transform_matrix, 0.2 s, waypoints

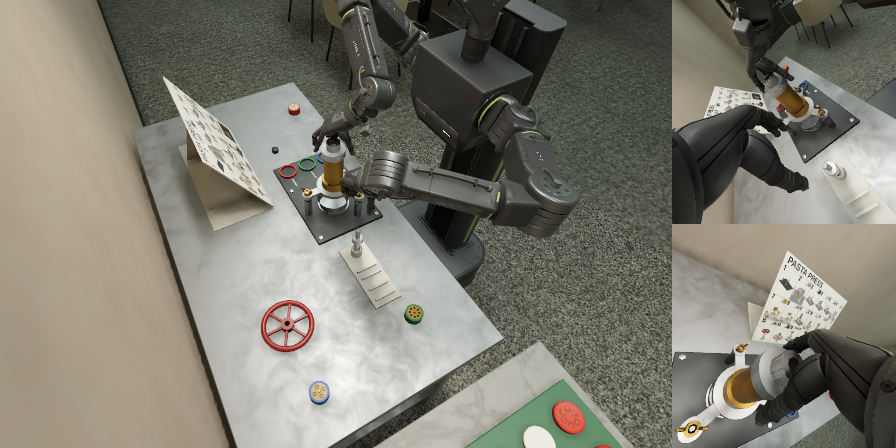R 452 -20 227, -1 -1 -100, 76 -65 0, 81, tips 12 -9 103, 20 88 105, 5 87 105, -9 35 53, -18 33 47. L 488 178 248, 0 0 -100, 2 100 0, 66, tips 12 0 105, 20 -79 106, 5 -79 106, -8 -34 56, -18 -33 50. Base. Camera 816 653 916, -29 -53 -80, -88 48 0
right matrix: 0.648 0.762 -0.013 0.452 0.762 -0.648 -0.011 -0.020 -0.017 -0.003 -1.000 0.227; gripper: 0.081; thumb: 0.012 -0.009 0.103; index: 0.020 0.088 0.105; middle: 0.005 0.087 0.105; ring: -0.009 0.035 0.053; little: -0.018 0.033 0.047
left matrix: -1.000 0.018 0.002 0.488 0.018 1.000 -0.005 0.178 -0.002 -0.005 -1.000 0.248; gripper: 0.066; thumb: 0.012 0.000 0.105; index: 0.020 -0.079 0.106; middle: 0.005 -0.079 0.106; ring: -0.008 -0.034 0.056; little: -0.018 -0.033 0.050
base: 0.000 0.000 0.000

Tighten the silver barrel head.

right matrix: 0.648 0.762 -0.014 0.452 0.762 -0.648 -0.011 -0.020 -0.017 -0.003 -1.000 0.227; thumb: 0.013 -0.009 0.104; ring: -0.009 0.034 0.055; little: -0.017 0.033 0.050
left matrix: -1.000 0.018 0.002 0.488 0.018 1.000 -0.004 0.178 -0.002 -0.003 -1.000 0.248
